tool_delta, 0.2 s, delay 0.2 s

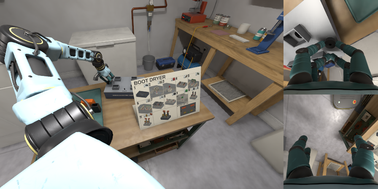R 414 289 -9, 0 100 0, -74 0 67, 112, tips 19 -66 131, 19 66 131, -19 66 131, -19 -66 131. L -243 503 595, 12 97 23, -90 0 44, 21, tips 19 17 130, 19 -20 131, -19 -5 128, -19 5 129. Base. Head 42 48. Camera 603, 0 75 67, 100 0 0

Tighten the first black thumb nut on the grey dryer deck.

R500500500 L500495500511500543485t499481491i500530485m500524485r500476484 B500500500
